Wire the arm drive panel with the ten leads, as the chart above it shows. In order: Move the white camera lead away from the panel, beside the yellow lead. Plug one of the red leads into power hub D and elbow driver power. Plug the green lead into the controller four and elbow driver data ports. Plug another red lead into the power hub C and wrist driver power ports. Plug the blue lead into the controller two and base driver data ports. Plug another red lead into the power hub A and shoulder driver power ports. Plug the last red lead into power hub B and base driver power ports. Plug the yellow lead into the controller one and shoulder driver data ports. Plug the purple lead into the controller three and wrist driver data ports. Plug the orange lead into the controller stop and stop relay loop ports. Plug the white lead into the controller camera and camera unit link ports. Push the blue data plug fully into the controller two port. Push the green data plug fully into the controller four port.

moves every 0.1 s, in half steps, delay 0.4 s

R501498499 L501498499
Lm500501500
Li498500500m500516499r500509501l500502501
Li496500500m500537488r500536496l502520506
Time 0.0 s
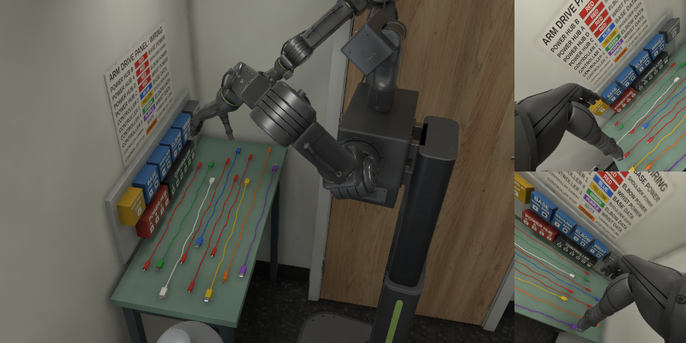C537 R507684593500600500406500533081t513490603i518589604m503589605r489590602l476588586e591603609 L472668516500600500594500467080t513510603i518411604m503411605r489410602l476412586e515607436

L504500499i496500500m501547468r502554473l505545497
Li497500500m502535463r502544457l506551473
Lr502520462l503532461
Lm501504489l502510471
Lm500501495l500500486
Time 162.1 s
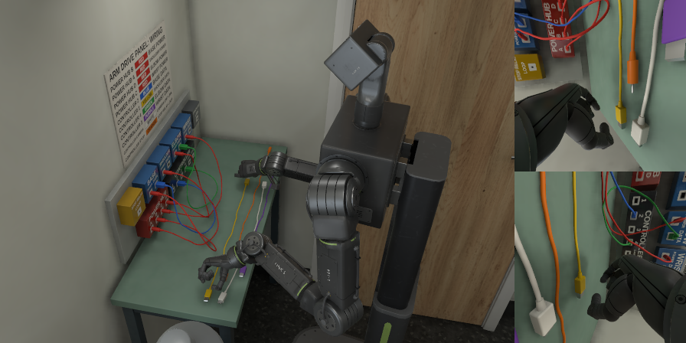C537 R489772606490568573401500487013t514522590i514557592m505537563r492534556l482533550e588740559 L465772472458568440582500442015t514480590i514441591m505463562r492466555l482467550e552739428

R501514499 L494512500
R501510499 L489506500
R501508499 L484506501
R501506499 L482508501501500501500
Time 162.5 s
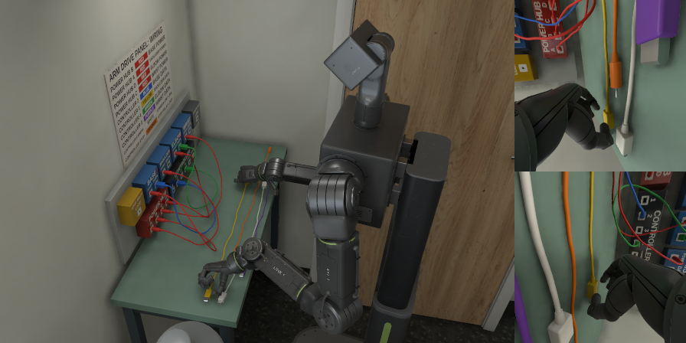C537 R489778606490568573401500487013t514522590i514557592m505537563r492534556l482533550e587740560 L465778472458568440582500442015t514480590i514441591m505463562r492466555l482467550e552739429

R501504499 L484508501
R501502499t500503500i500497500 L489508500t501497500i500502500
R503500497t501505500i501495500 L496504501t501495500i500505500
R503500494t501505500 L500500503
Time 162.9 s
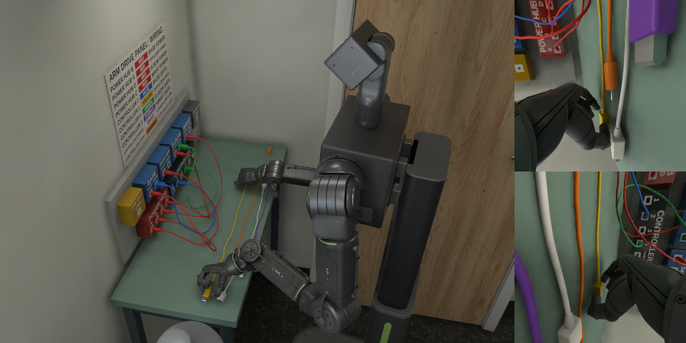C537 R489780606490568573401500487013t514522590i514557592m505537563r492534556l482533550e587740560 L463779472458568440582499442015t513480590i514441591m505463562r492466555l482467550e550740430

Ri501495500 Li501505500
Rt500500499i500498499 L501500501i501505500
Rt501506497i501492496m500500498r500500498l501500499
R501500499t502513493i503487492m500500497l501500498 Lt500500499i500502499
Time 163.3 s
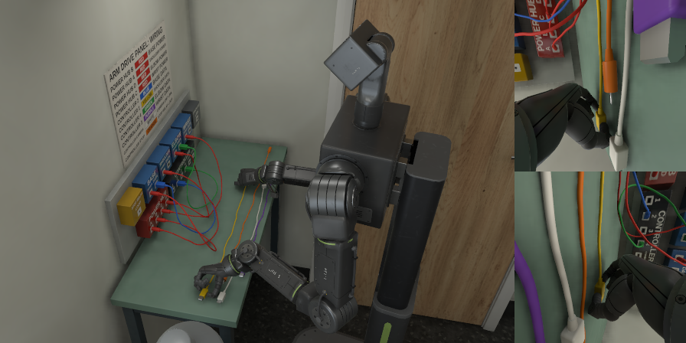C537 R489780606490568573401500487010t514524590i514555592m505537563r492534556l482533550e587740560 L461781472458568440582500442012t514478590i514443591m505463562r492466555l482467550e549740431

R501494499r500500497 L503496500t501493496i501507496m500500498r500500498l501500498
R501488499t502510495i501491496m500500497l501500498 L503488500t502487494i503512493m500500497
R501478496t502512494i499490495r500500498l500500498 L503474503t502489496i502509496r500500497
R500464494t502510495i498491496m500500497r500500498 L501464504t501493498i500506499m500500497l501500498
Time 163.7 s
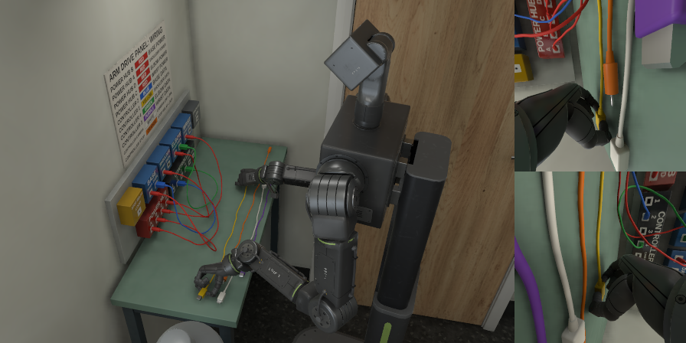C537 R489780605490568573401500487007t514525590i515552591m505537562r492534555l482533549e587740560 L461780473458568441582500442008t514476591i515447592m505463562r492466555l482467550e549740431

R500454492t501505497i498495498r500500498l500500498 L501456507r500500498
R500452489m500500497r500500498 L503452508t501493497m500500497r500500498l501500498
R500456489i500496498r500500498l500501498 L504456510i500506497r500500498l500500498
R500464492m500500498r500500498 L503464508
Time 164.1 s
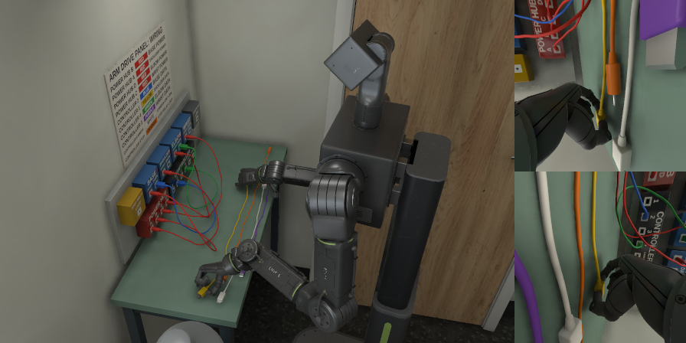C537 R489779605491568573401500487005t514526590i517551591m505537558r492534552l483533547e587740560 L461779473458568441582500442005t514475590i518449590m505463560r492466553l482467548e549740431

R500476494t501508497i501493498m500500498r500501498 L503476506i501506497m500500498r500500498l500500498
hold
hold
Rm500501499r499501499l500501499 Lm500499498r499499498l500499499
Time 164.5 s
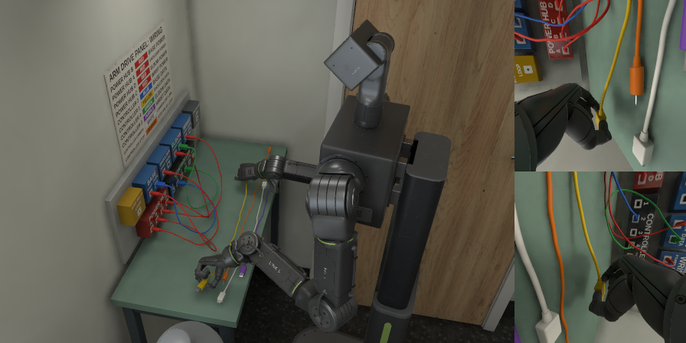C537 R489771604490568573401500487006t515526590i515552591m505537555r492534550l482534544e588740561 L462772475458569441582500442006t514475591i515449591m505463556r492466551l483467546e549740432

hold
hold
R499488496501496501500 L500488503499504501500
R494476492504492501500 L499476507499508501500
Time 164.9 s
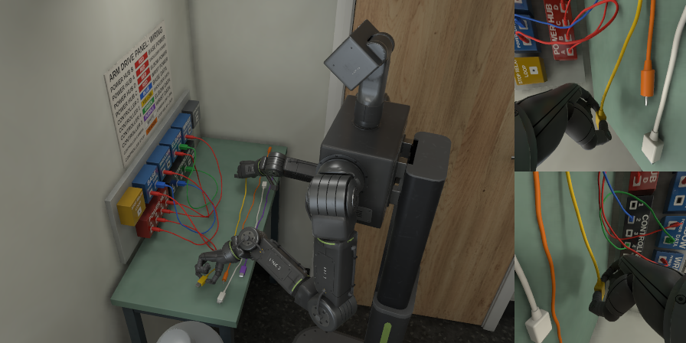C537 R488769603490568573401500487006t514525590i515551591m505537553r492535548l482535543e588740561 L462769475458568441582500442006t514475591i515449591m505463554r492466548l482467544e549740432

R490458487507486504500 L497458514497514503500
R486444483510480504500 L494444520497518503500
R480426477513474504500 L493428527496524504500
R476414473514470506500 L492416531494528506500e483502506
R473408470517466506500t501509496i501493497r500501499 L490410535493530507500e479502510
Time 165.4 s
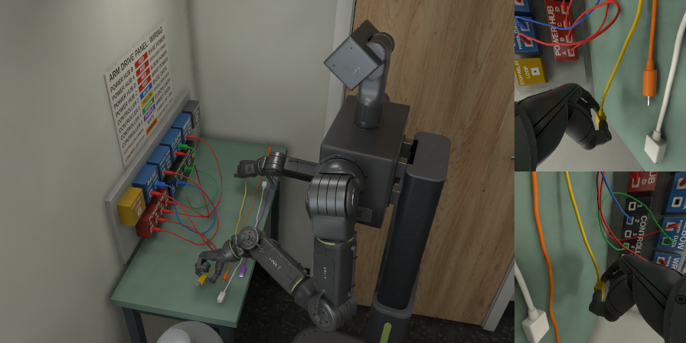C537 R488767603488567573401500484006t514525590i515551591m505538553r491535547l482535543e588740562 L461767476456568441580500440006t514475591i515449591m505462553r491465548l482466543e548740432

R474410472516466507500t502511495i502491496 L490410533493530507500t501492496r500499499l500499499e472502509
R477418475514470506500t502512494i502489495 L492418528494528506500t502490495i502508496e467500504
R482430479513474504500t502514493i502488494 L493428524496524504500t501491496i501507497m500500499r500499499e473500510
R486444483508480503500t502516492i502487493 L496446518497518503500t501490495i501508496l500499500e480500511
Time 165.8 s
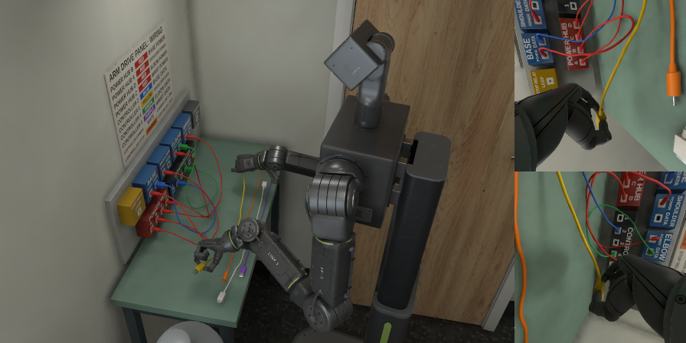C537 R485758600479563575404499473006t514525590i515551591m505538553r491535547l482535543e589738567 L460758480449566445573500432006t514475591i515449591m505462553r491465548l482466543e546740431

R490460487506486503500t501511494i502491495 L496460513499512504500t501492496i501507497r500499500
Rt501508496i501493497 L499476507t501493496i501506497
R499486496501496501500 L500486503500504503500
R500494497
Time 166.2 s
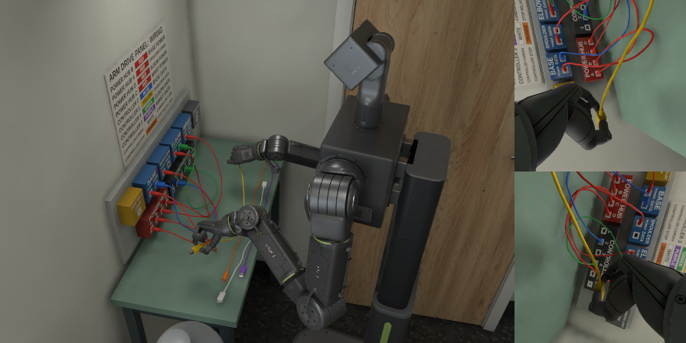C537 R480743596463555575410500456006t515526590i515551592m505538553r491536547l482535543e588735577 L458744486438562452561500421006t514475591i515449591m505462553r491464547l482465543e541740433

L501498499
hold
hold
hold
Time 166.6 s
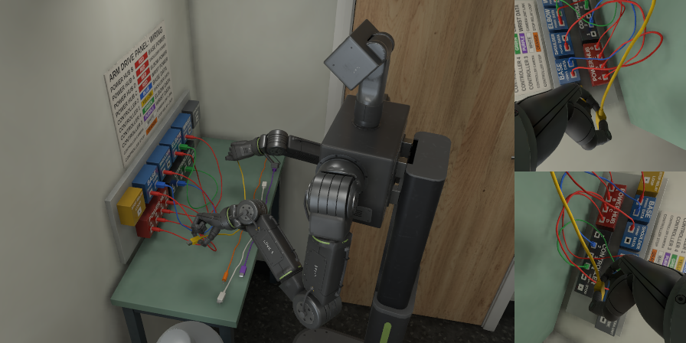C537 R479740595459553574412500452006t515526590i515551592m505538553r491536547l482535543e587734579 L457740487435561454558500418006t514475590i515449591m505462552r491464547l482465543e540740433

hold
Re499508487
Re494520458
Re490530428
